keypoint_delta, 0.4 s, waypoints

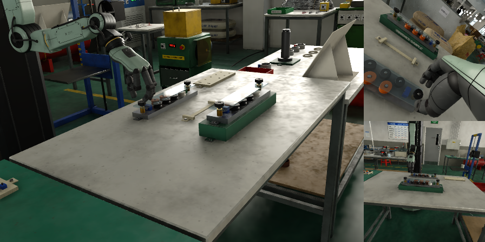R -160 355 1154, 0 100 0, 78 0 -63, 44, tips 19 24 148, 31 87 150, 8 87 150, -13 49 80. Base. Camera 435, -2 37 93, 100 6 0

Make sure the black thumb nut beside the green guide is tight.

R591494627486500479517500521t500500500i500500500r500500500 B500500500
